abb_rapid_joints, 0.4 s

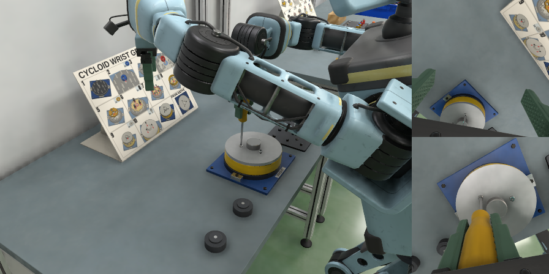R joints 112 7 -79 96 -90 101 -75, 419 38 186, 2 0 -100, -27 -96 0, 27. L joints 134 19 -100 54 -72 100 71, 617 187 302, 0 0 -100, 60 -80 0, 110. Torso joints 446. Base. Camera 12 855 688, 46 -70 -54, -84 -54 0
T_ROB_R: MoveAbsJ [111.6,6.8,-79.2,96.3,-90.1,100.8,-75.2], vmax, fine, tool0;
T_ROB_R: g_MoveTo 26.8;
T_ROB_L: MoveAbsJ [133.7,19.4,-100.1,53.9,-71.6,99.8,71.0], vmax, fine, tool0;
T_ROB_L: g_MoveTo 109.5;
Set_torso [446.2];
Set_base [0.0,0.0,0.0];

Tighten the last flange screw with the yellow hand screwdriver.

T_ROB_R: MoveAbsJ [110.3,6.5,-80.0,95.3,-90.6,100.1,-51.6], vmax, fine, tool0;
T_ROB_R: g_MoveTo 0.3;
T_ROB_L: MoveAbsJ [133.7,19.1,-100.1,53.2,-71.6,99.9,70.6], vmax, fine, tool0;
Set_torso [445.4];
Set_base [-0.2,-0.1,0.0];
